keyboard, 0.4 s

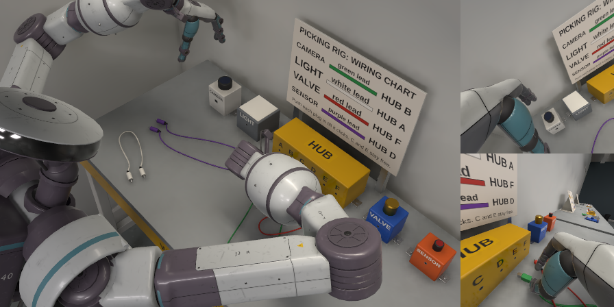R 207 1164 884, 29 91 31, 83 -8 -55, 10, tips 22 36 153, 23 80 155, 9 54 93. L -86 904 1238, 0 100 0, -75 0 -67, 119, tips 22 14 152, 30 -130 154, 6 -130 154. Base. Camera 1209, 0 74 67, 100 0 0

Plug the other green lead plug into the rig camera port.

R> d2 f8 w5
